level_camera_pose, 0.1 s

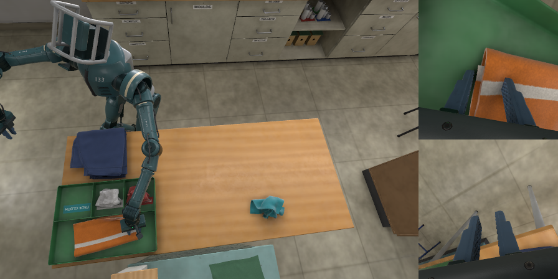R -893 1121 460, -11 97 -23, 17 25 95, 20. L -280 1299 20, -10 93 -35, -94 -20 -27, 39. Base. Camera 1323, 7 92 38, 100 -8 0
R277780365489597477517525595020 L430825255490593465406480473039 B500500500

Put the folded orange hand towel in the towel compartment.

L428826254489593465406479473029
